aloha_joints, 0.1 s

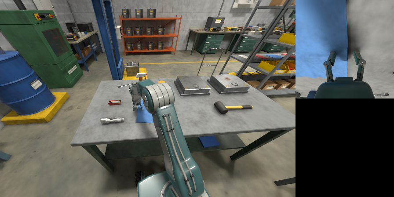R joints -15 42 84 -3 55 26, 580 146 15, -1 -5 -100, 15 99 -5, 44. Base. Head -8 42. Camera 25 144 630, 73 -10 -67, -14 -99 0
[-0.268, 0.725, 1.472, -0.053, 0.965, 0.448, 0.64, 0.000, 0.000, 0.000, -0.140, 0.733]

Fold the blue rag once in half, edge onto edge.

[-0.264, 0.723, 1.482, -0.068, 0.954, 0.453, 0.39, 0.000, 0.000, 0.000, -0.140, 0.733]
